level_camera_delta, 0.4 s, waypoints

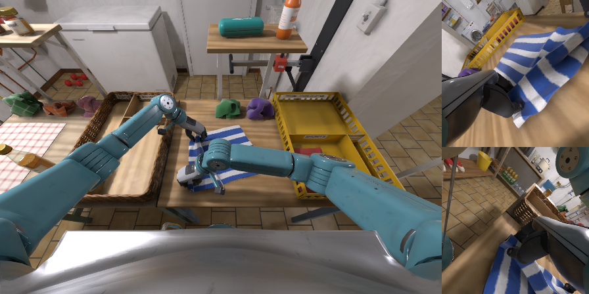R -107 543 183, 0 100 0, -100 0 0, 3, tips 16 41 123, 21 58 125, 5 59 125. L -111 559 396, -5 100 1, -100 -5 0, 5, tips 16 -38 123, 20 -58 125, 5 -58 125. Base. Head 0 57. Camera 580, 0 84 54, 100 0 0

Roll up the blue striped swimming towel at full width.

R493492499500500499497t501509497i499492497m500497499 L501485502500500496495t501487495i500509497m500505498 B500499500
